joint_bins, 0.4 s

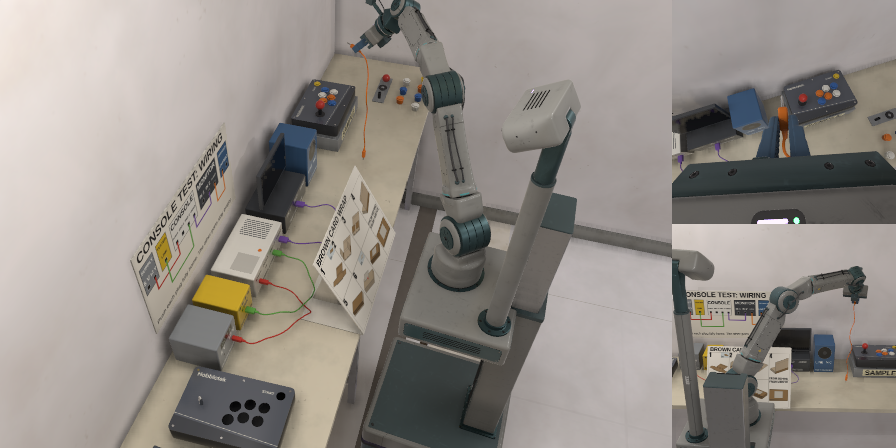R joints 47 29 -14 59 40 65 -55, 538 -493 487, 66 -12 -74, -18 -98 0, 11. Torso joints 595. Base. Camera 28 1195 1505, 22 -66 -72, -94 -33 1

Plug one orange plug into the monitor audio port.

128 128 130 138 129 123 121 12 128 128 128 128
